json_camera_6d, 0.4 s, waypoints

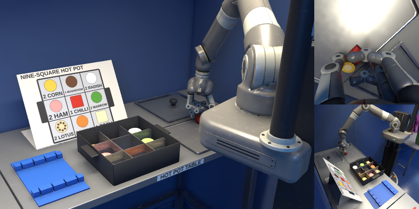R 177 39 1677, -10 91 40, -97 -18 17, 69, tips 0 -79 181, 30 -27 127, 0 13 189, -30 -26 123. Base. Camera 725, 3 -92 -38
{"arm": {"position": [0.177, 0.039, 1.677], "rotation": [-0.228, 0.368, -0.902, -0.969, -0.181, 0.171], "gripper": 0.069, "thumb": [0.000, -0.079, 0.181], "index": [0.030, -0.027, 0.127], "middle": [0.000, 0.013, 0.189], "ring": [-0.030, -0.026, 0.123]}, "base": [0.000, 0.000, 0.000]}

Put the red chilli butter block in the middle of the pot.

{"arm": {"position": [0.177, 0.038, 1.679], "rotation": [-0.228, 0.368, -0.901, -0.968, -0.181, 0.171], "gripper": 0.060, "thumb": [0.000, -0.071, 0.184], "index": [0.030, -0.026, 0.126], "middle": [0.000, 0.012, 0.189], "ring": [-0.030, -0.026, 0.122]}, "base": [0.000, 0.000, 0.000]}
